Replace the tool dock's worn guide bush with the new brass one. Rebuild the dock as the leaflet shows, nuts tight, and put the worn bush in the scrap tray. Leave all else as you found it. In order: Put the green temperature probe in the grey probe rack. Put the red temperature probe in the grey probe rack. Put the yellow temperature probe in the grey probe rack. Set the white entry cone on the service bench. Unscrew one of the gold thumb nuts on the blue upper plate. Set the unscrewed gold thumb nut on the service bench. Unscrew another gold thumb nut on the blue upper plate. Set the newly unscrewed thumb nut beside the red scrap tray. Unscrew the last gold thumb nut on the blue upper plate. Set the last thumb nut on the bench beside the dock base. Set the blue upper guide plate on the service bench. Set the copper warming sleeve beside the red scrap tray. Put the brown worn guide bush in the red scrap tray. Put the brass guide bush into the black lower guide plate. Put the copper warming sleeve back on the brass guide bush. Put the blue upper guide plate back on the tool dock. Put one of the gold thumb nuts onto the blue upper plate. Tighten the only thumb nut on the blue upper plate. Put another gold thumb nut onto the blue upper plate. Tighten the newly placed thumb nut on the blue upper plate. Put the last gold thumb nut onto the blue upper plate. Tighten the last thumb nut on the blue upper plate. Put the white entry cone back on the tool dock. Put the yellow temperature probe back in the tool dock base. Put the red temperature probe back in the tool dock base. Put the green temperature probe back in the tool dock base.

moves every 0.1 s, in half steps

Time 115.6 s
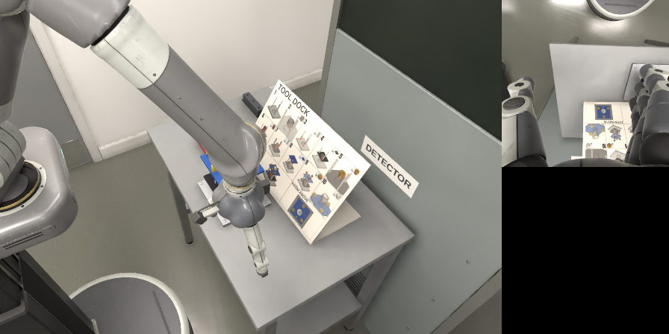C549 R491683361500600500452500588152t500408676i530590678m500590678r470590678e425540366

hold
Ri500503499r500503499
Ri500513494r500513494
Ri500520490r500520490
Ri500528482r500528482
Ri500522485r500522485
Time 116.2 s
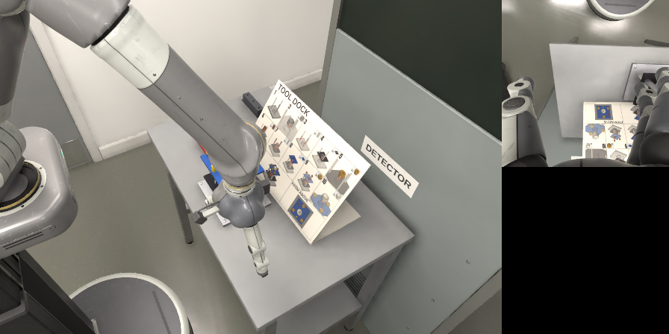C549 R491683361500600500452500588152t500407676i530613666m500590678r470613666e425540366

Ri500515489r500515489
Ri500508494r500508494
hold
hold
B505500500
B518500500
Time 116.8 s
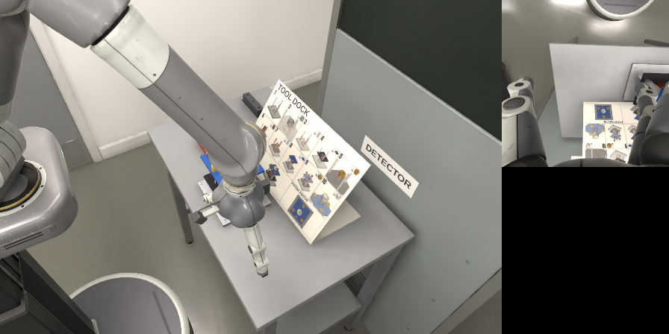C549 R492683361500600500452500588152t500407676i530623658m500590678r470623658e426540366

B531500500
B536500500
B530500500
B515500500
hold
